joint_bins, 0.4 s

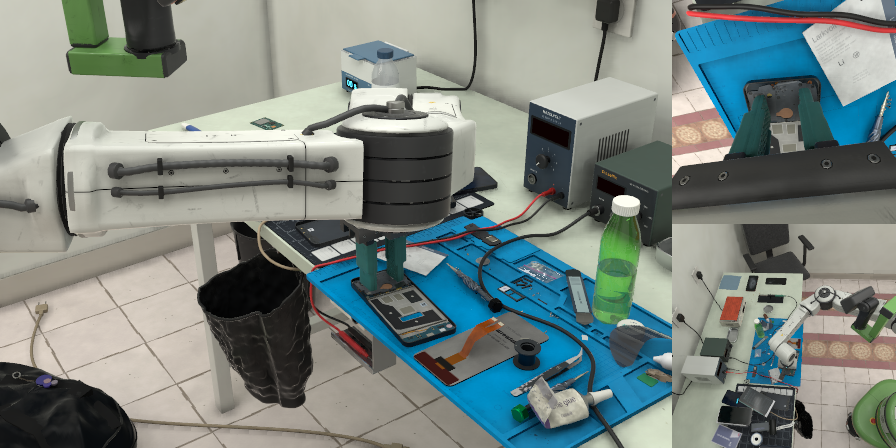R joints -16 86 -104 81 -92 76 -35, 607 447 741, 1 0 -100, 74 68 0, 32. Torso joints 281. Camera 783 -517 1362, -21 85 -48, 98 22 -4

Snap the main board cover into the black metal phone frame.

127 125 126 126 126 126 127 87 128
